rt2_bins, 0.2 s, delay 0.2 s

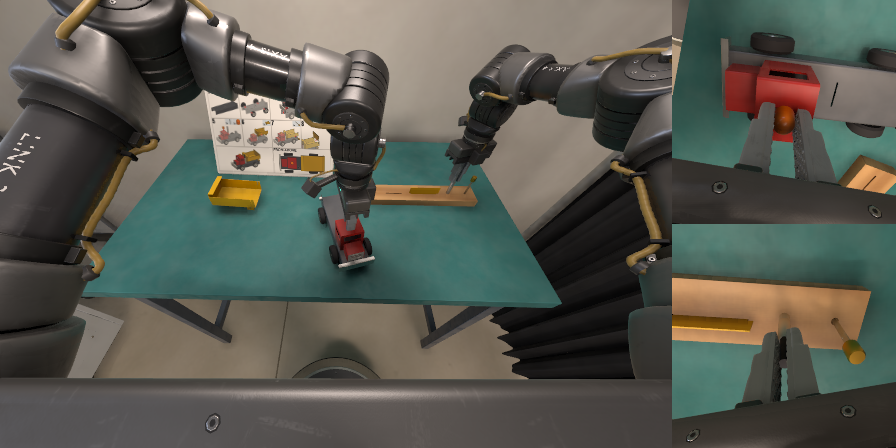R 657 -361 88, 0 0 -100, 27 -96 0, 7. L 455 -31 126, -1 0 -100, 99 17 -1, 17. Base. Head 0 52. Camera 125 0 536, 62 0 -79, 0 -100 0

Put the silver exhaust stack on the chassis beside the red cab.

0 128 128 128 128 128 128 255 128 128 126 128 128 128 254 128 128 128 128 128
